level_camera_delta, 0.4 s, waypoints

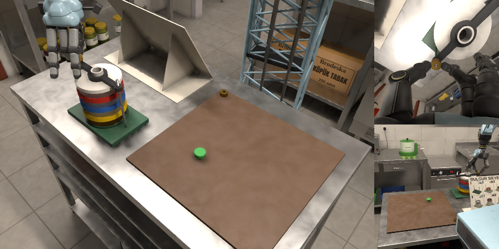R -329 510 834, 0 100 -1, -5 -1 -100, 22, tips 0 -25 176, 30 94 176, 0 20 178, -30 103 174. Base. Camera 718, 0 69 72, 100 1 0

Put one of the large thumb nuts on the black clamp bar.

R501500500500500500502t500499500i500501500m500501500r500501500 B500500500
